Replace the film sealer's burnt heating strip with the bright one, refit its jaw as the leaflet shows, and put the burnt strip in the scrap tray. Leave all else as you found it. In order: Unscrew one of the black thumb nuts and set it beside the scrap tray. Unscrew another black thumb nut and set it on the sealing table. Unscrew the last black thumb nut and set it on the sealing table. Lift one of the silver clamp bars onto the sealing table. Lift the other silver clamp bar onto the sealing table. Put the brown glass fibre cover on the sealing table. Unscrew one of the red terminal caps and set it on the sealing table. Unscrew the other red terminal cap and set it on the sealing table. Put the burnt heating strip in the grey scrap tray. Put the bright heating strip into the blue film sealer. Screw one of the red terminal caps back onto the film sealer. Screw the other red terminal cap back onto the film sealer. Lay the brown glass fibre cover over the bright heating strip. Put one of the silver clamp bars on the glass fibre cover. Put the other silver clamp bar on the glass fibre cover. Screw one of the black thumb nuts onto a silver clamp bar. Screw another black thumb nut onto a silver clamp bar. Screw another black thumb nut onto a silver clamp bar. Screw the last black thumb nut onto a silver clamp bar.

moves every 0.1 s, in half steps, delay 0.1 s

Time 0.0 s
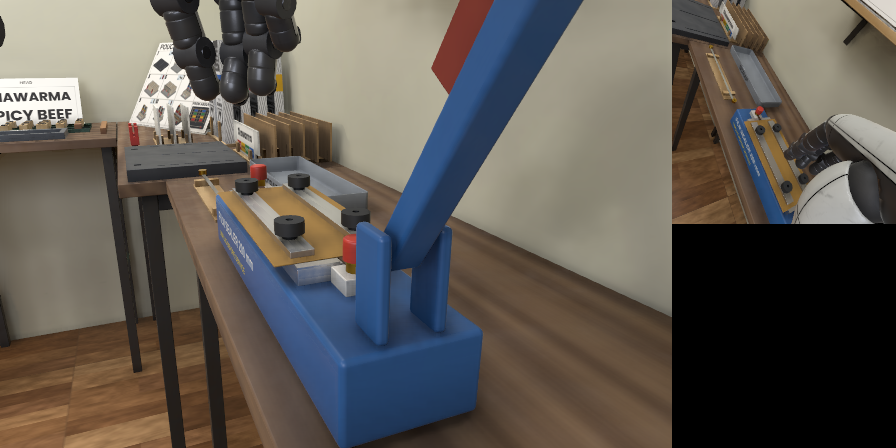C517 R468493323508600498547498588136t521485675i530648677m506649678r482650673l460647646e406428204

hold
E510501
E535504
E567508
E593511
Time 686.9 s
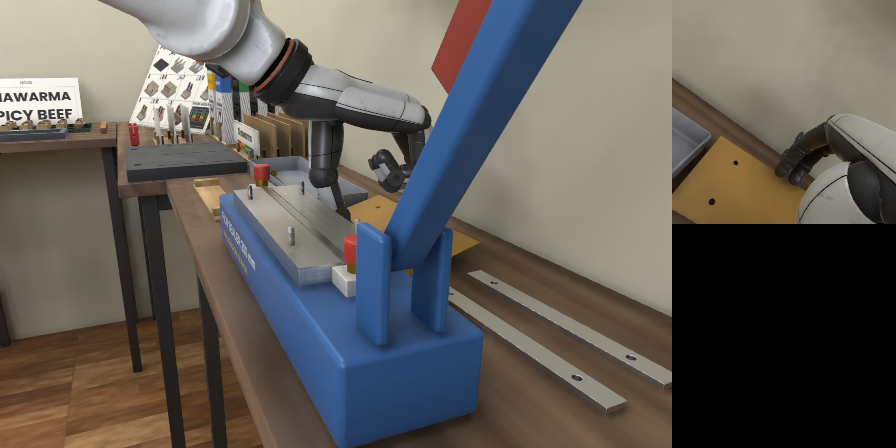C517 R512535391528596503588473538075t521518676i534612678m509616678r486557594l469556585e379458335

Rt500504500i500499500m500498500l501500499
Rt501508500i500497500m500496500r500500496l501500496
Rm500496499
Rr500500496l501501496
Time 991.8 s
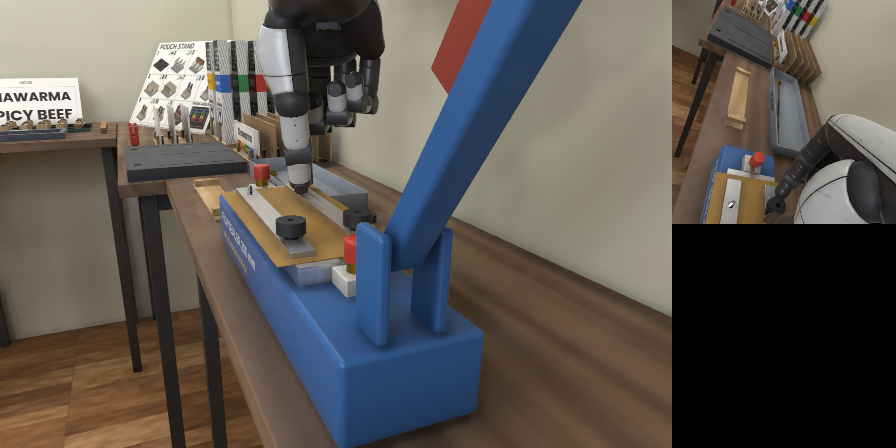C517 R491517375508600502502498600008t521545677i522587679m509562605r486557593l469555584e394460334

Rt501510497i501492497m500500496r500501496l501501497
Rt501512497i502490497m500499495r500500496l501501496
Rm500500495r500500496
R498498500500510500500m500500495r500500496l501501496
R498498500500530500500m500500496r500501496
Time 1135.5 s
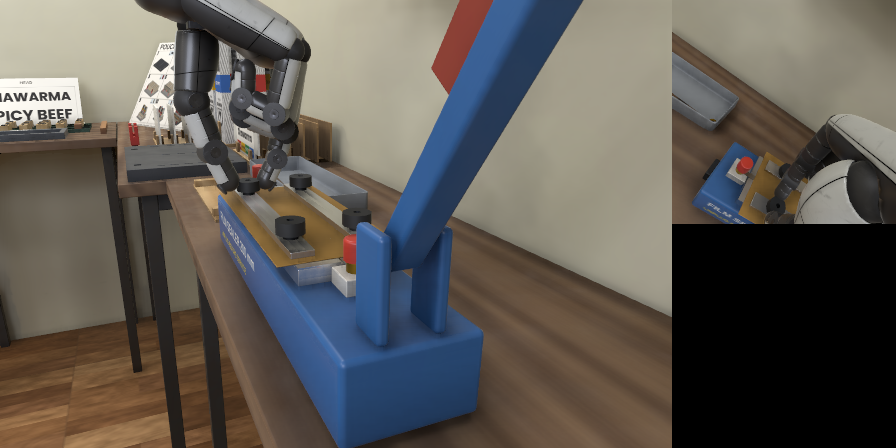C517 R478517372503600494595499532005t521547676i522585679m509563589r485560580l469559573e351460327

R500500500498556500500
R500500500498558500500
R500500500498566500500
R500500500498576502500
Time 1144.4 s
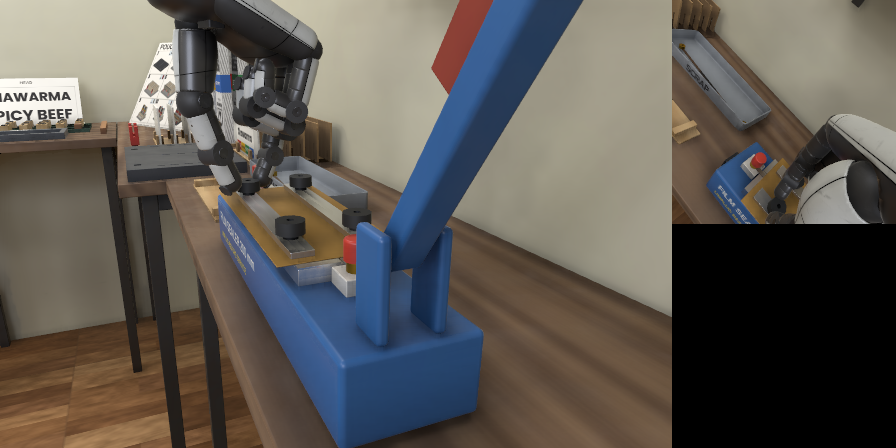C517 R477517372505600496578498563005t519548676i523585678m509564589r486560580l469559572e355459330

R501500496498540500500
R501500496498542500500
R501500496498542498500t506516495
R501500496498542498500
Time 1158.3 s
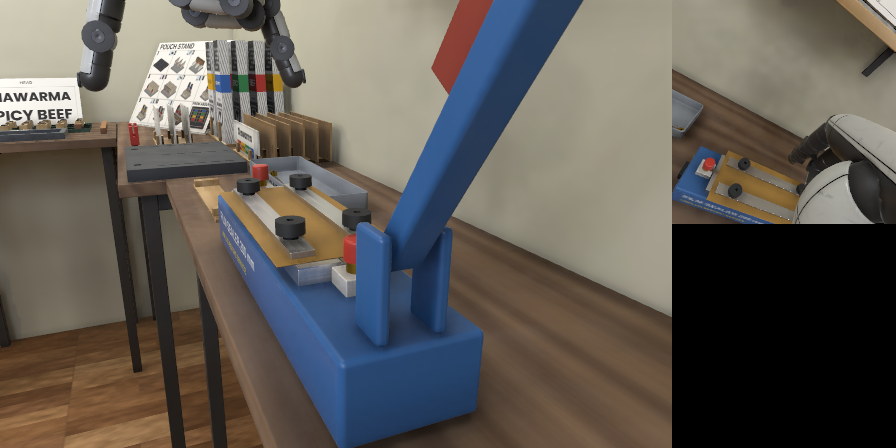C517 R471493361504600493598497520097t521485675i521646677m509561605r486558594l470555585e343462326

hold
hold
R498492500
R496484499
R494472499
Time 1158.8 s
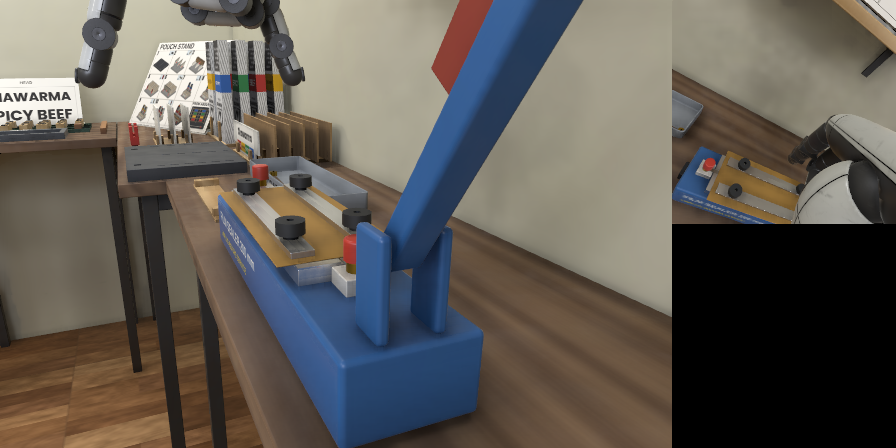C517 R471491361504600493598498520098t521484675i521646677m509561605r486558594l470555585e344462326

R492464499
R490452500
R489446502
R490444500
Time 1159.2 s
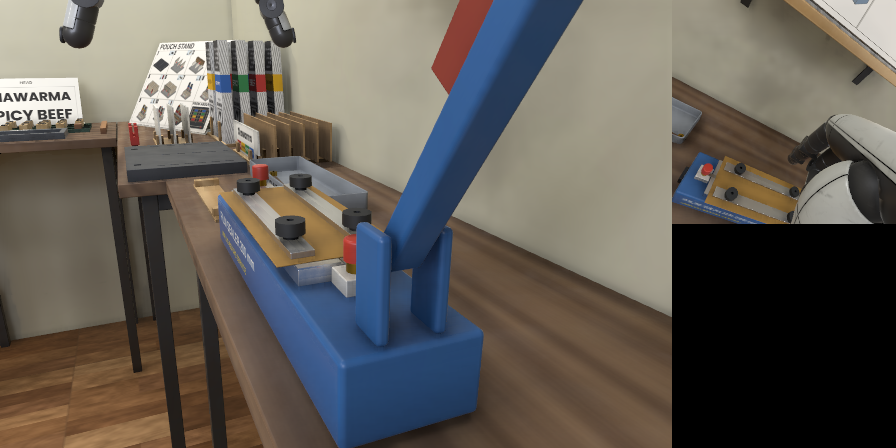C517 R469483361504600493598497520098t521484675i521646677m509561605r486558594l470555585e344462326

R490444498
R490446498
R490446498
R490450498
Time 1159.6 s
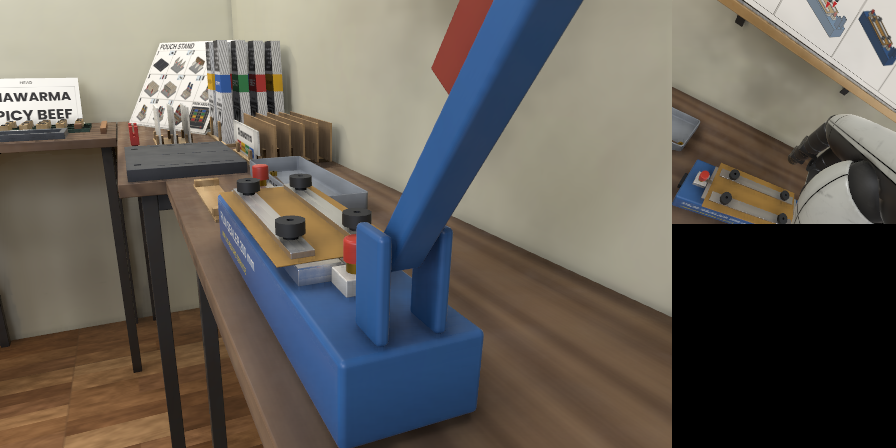C517 R466471361504600493598497520098t521484675i521646677m509561605r486558594l470555585e347461327

R492460499
R494472499
R496482499
hold
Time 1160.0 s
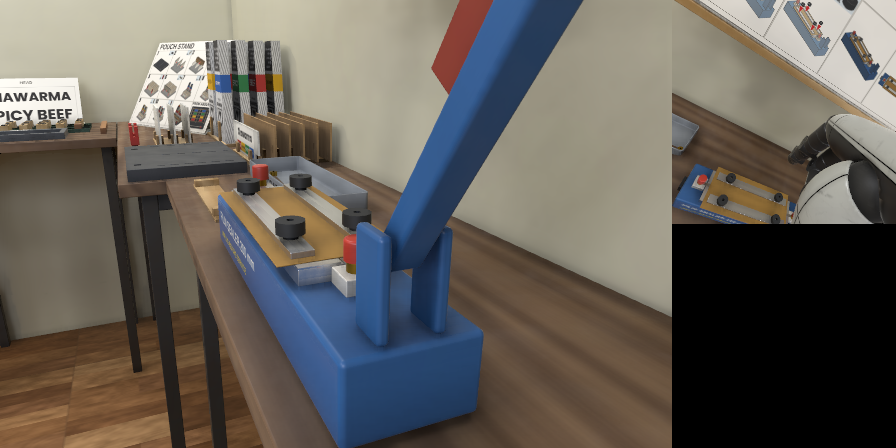C517 R465463360504600493598497520098t521484675i521646677m509561605r486558594l470555585e349461327

R500498500
hold
hold
hold
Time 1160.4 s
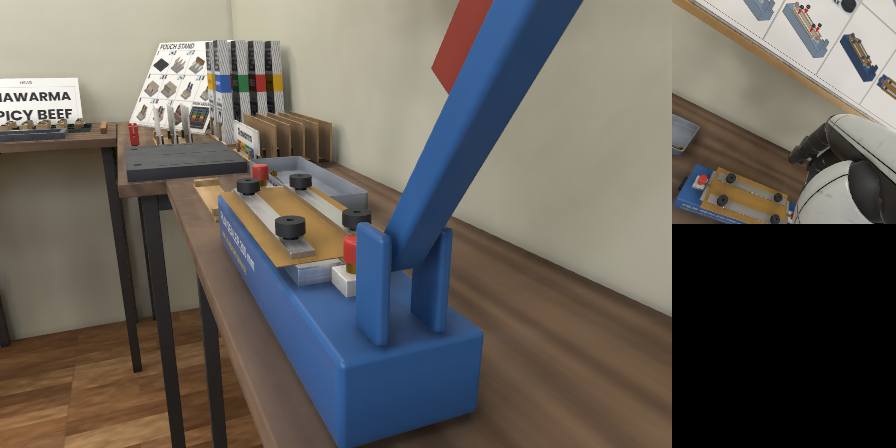C517 R465462361504600493598498520098t521484675i521646677m509561605r486558594l470555585e350460327

hold
hold
hold
hold
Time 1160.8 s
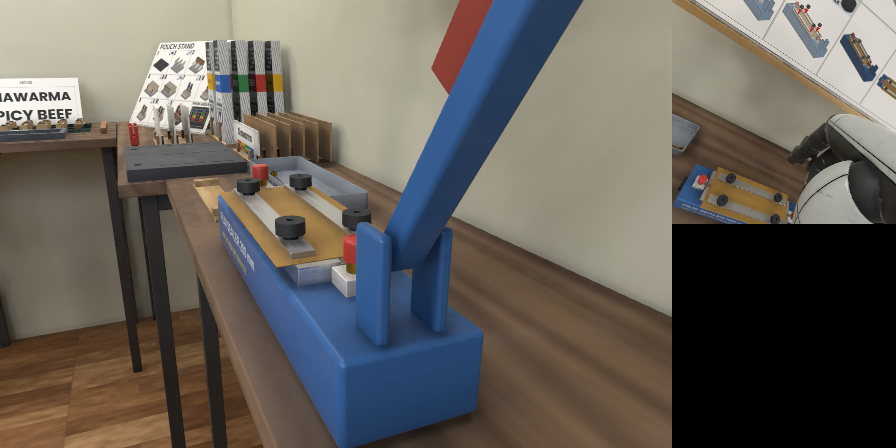C517 R465462361504600493598498520098t521484675i521646677m509561605r486558594l470555585e350460327

hold
hold
hold
hold
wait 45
done
